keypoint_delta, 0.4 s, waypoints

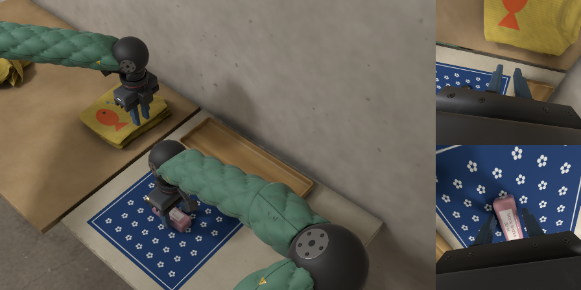R -116 1126 774, 0 100 0, -67 0 -75, 52. L -216 1045 1030, 1 100 -1, 67 0 75, 22. Camera 1156, -1 75 67, 100 1 0

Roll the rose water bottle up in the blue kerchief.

R548466507499499501500500501 L541525468
